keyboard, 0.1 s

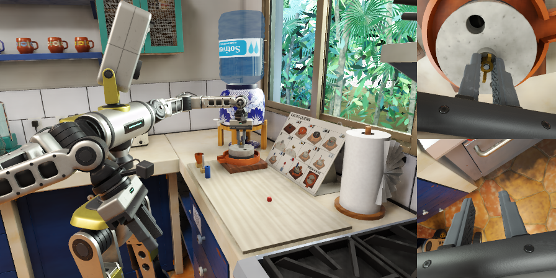R -123 335 484, 50 87 -3, -5 0 -100, 31. L 153 397 1356, 0 100 0, -98 0 20, 15. Base. Camera 531, -1 27 96, 100 4 0

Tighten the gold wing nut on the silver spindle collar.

L> x14
